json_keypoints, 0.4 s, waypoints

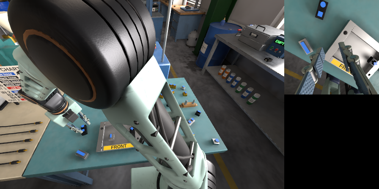R 301 402 187, 12 -5 -99, 79 -60 13, 36. Base. Camera 0 129 702, 69 -6 -72, -8 -100 0
{"arm": {"points": [286.8, 408.1, 306.2, 279.2, 418.4, 183.6, 323.8, 384.7, 191.0]}, "base": [0.0, 0.0, 0.000]}

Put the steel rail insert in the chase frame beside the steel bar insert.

{"arm": {"points": [244.0, 448.7, 284.1, 223.8, 459.9, 163.1, 272.5, 433.1, 165.2]}, "base": [0.1, -0.1, 0.000]}
